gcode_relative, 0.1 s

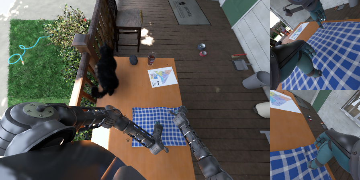R 553 -188 35, 6 -2 -100, 99 -15 6, 70, tips 15 4 124, 21 89 125, 4 89 125, -13 90 122. L 307 -124 37, 1 2 -100, -97 -26 -1, 59, tips 15 -10 124, 21 -84 125, 4 -85 126, -13 -85 122. Base. Camera 204 34 925, 29 22 -93, 61 -79 0

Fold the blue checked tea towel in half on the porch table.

T1 G91 G1 X-0.7 Y0.1 Z-5.7 A0.0 B0.0 C0.0 S69.6
T2 G91 G1 X0.0 Y-0.9 Z-7.2 A0.0 B0.1 C-0.1 S59.5
